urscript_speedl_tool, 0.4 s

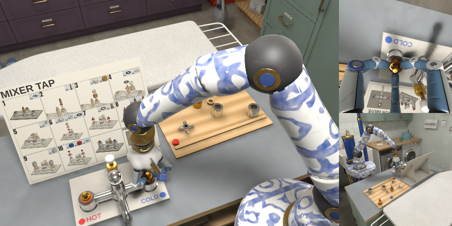R -83 789 487, 0 100 0, -100 0 -3, 26, tips 0 -22 132, 18 10 132, -18 10 133. Base. Camera 853, -2 73 68, 100 3 0

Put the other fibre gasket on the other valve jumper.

speedl(in_tool([-0.002, 0.002, 0.012, 0.00, 0.00, 0.00]), a=5)
rq_move(234)
set_thumb([0.000, 0.000, 0.000])
set_index([0.000, 0.000, 0.000])
set_middle([0.000, 0.000, 0.000])
set_base([0.000, 0.000, 0.000])
